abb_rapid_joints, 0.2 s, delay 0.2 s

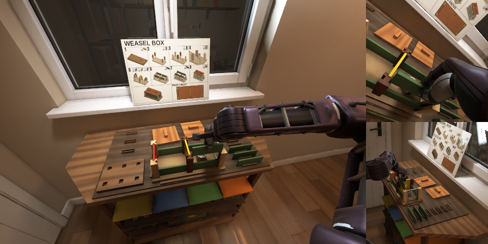R joints 127 58 -120 135 67 -75 91, 436 -179 160, 1 2 -100, 98 -18 0, 3, tips 12 29 105, 20 44 106, 6 47 106, -9 35 49, -18 34 45. Torso joints 572. Base. Head -12 36. Camera 136 -21 509, 79 -17 -59, -21 -98 0
MoveAbsJ [126.6,57.9,-119.7,135.4,66.8,-75.0,90.6], vmax, fine, tool0;
g_MoveTo 3.2;
Set_thumb [11.8,29.3,104.8];
Set_index [19.8,43.7,105.9];
Set_middle [5.5,46.6,105.5];
Set_ring [-8.5,34.9,49.5];
Set_little [-18.3,34.0,44.9];
Set_torso [572.3];
Set_base [0.0,0.0,0.0];
Set_head [-12.2,36.1];

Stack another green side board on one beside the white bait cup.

MoveAbsJ [125.9,58.0,-119.9,135.7,65.9,-74.9,91.1], vmax, fine, tool0;
g_MoveTo 0.0;
Set_thumb [14.4,37.4,102.7];
Set_index [19.8,42.3,104.1];
Set_middle [5.1,44.6,104.4];
Set_ring [-8.6,35.0,49.4];
Set_little [-18.0,34.0,44.7];
